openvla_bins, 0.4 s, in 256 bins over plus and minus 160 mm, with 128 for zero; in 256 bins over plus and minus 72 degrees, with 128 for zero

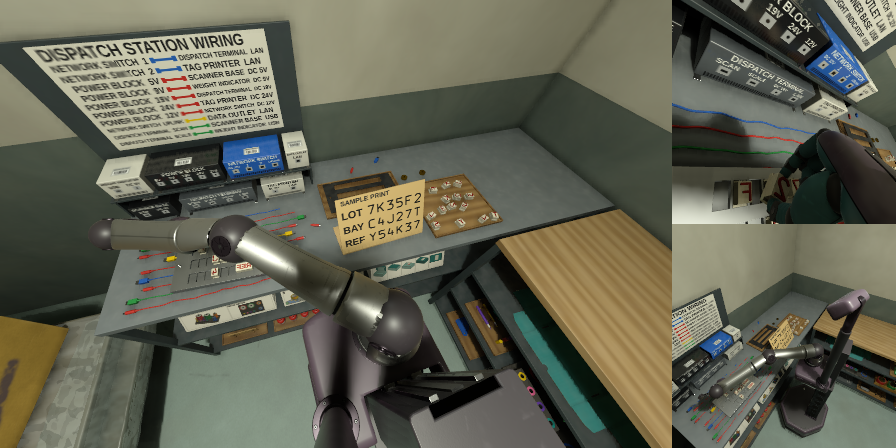R -490 54 772, 14 59 80, 36 -78 51, 12, tips 15 29 124, 15 66 125, 7 45 63, -10 42 56, -22 41 51. Base. Camera 772, 0 -57 -82

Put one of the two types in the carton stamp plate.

108 139 141 134 113 92 0 128 128 128 128 128 128 128 128 128 128 128 128 128 128 128 128 128 128
